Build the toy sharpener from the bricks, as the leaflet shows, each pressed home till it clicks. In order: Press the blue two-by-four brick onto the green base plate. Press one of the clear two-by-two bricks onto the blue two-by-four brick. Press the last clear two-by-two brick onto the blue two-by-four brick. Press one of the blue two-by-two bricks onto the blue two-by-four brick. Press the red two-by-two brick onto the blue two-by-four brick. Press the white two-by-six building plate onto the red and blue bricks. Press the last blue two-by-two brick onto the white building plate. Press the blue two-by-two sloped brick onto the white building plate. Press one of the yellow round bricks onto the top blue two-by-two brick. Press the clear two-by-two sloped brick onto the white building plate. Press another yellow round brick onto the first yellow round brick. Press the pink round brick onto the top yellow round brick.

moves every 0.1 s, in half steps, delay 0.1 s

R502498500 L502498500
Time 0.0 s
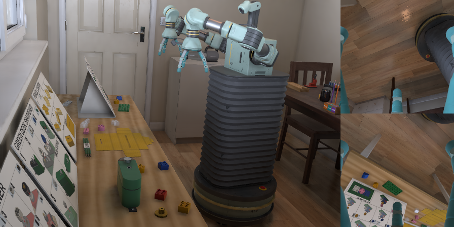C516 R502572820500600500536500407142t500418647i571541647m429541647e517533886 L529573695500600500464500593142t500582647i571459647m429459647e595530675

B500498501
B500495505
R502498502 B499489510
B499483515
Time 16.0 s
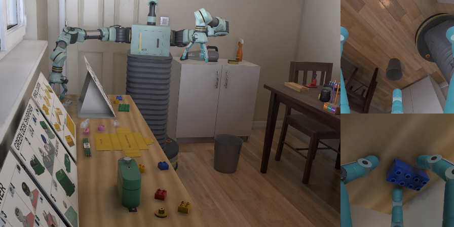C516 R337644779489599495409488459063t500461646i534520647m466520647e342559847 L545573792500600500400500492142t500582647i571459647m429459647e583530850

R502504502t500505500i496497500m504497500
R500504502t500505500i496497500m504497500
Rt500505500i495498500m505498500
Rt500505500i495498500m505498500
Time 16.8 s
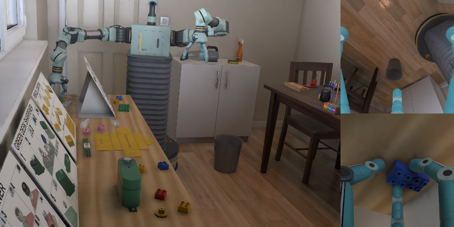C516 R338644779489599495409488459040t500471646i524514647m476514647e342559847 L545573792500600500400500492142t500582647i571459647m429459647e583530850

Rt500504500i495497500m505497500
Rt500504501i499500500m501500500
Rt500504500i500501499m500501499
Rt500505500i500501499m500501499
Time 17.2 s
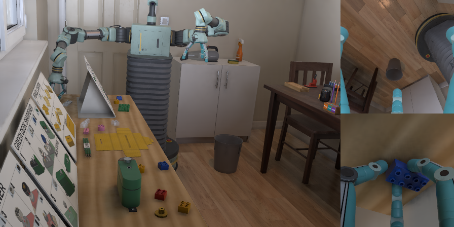C516 R337644778489599495409488459034t500476647i523512647m477512647e342559847 L545573792500600500400500492142t500582647i571459647m429459647e583530850

Rt500505500
Rt500504500
Rt500504500
Rt500505500
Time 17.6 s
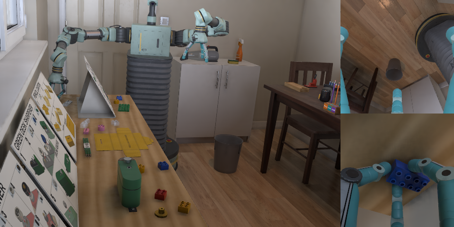C516 R337645779489599495409488459032t500481646i523513647m477513647e342559847 L545573792500600500400500492142t500582647i571459647m429459647e583530850

Rt500503499i495497498m505497498
Rt500507496i486492494m513492494
Rt500512493i479488490m520488490
Rt500513493i480489490m520490490
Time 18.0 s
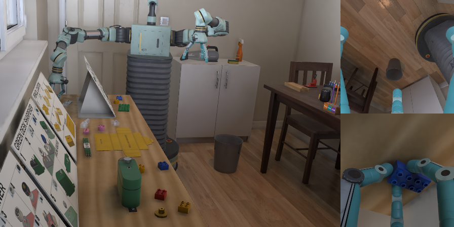C516 R337645779489599495409488459027t500484645i521512646m478511646e342559847 L545573792500600500400500492142t500582647i571459647m429459647e583530850

hold
Rt500512494i481491491
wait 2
R507484503
R511470504
R519450506
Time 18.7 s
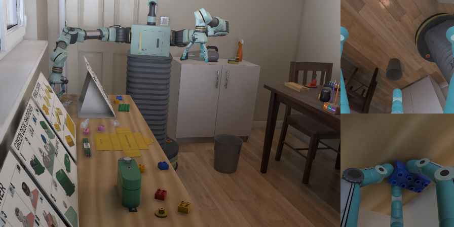C516 R338644779489599495409488459025t500485645i521511646m479511645e342559848 L545573792500600500400500492142t500582647i571459647m429459647e583530850

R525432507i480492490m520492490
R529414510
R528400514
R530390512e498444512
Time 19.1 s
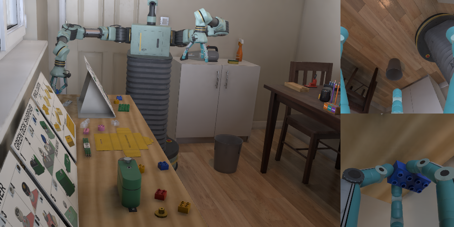C516 R341633780489599495410488459025t500485645i521511646m479511645e341554850 L545573792500600500400500492142t500582647i571459647m429459647e583530850

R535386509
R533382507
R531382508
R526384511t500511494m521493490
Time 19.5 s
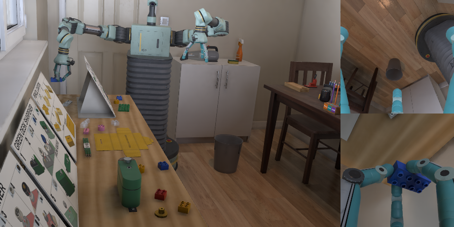C516 R346615781489599495410488459025t500485645i521511646m479511645e340545853 L545573792500600500400500492142t500582647i571459647m429459647e583530850

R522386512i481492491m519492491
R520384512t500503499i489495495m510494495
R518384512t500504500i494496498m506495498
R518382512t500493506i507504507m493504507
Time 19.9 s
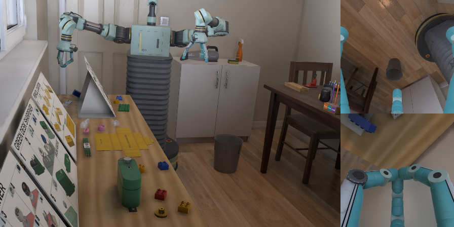C516 R350596783489599495410488459000t500495640i507505640m493505640e340536855 L545573792500600500400500492142t500582647i571459647m429459647e583530850

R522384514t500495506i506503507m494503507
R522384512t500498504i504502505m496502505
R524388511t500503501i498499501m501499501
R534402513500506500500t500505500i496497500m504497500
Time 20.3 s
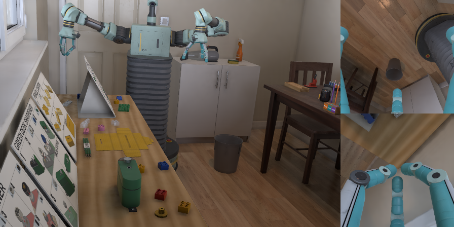C516 R353577784489599495410488459010t500491647i513508647m487508647e343527856 L545573792500600500400500492142t500582647i571459647m429459647e583530850

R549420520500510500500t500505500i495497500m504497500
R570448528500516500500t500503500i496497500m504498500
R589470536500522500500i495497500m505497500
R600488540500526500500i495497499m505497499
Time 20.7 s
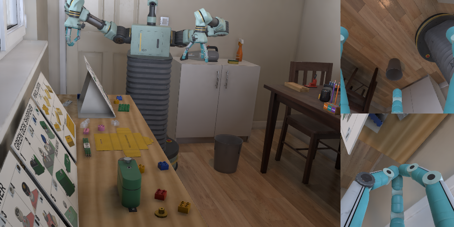C516 R362564787489599495407488465001t500494647i509505648m491505647e346519857 L545573792500600500400500492142t500582647i571459647m429459647e583530850

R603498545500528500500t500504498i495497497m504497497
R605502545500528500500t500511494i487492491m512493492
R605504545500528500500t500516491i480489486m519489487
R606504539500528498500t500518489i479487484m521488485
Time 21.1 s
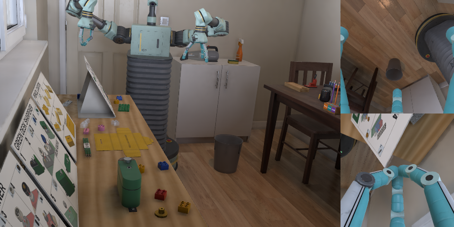C516 R379564794488599497403487480000t500495647i506504647m493504647e348517856 L545573792500600500400500492142t500582647i571459647m429459647e583530850

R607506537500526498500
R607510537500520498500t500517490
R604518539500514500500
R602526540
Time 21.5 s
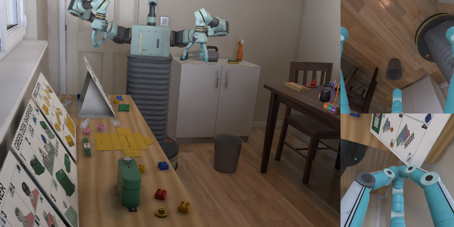C516 R397566801487599499401487494000t500496647i506504647m494505646e353516851 L545573792500600500400500492142t500582647i571459647m429459647e583530850

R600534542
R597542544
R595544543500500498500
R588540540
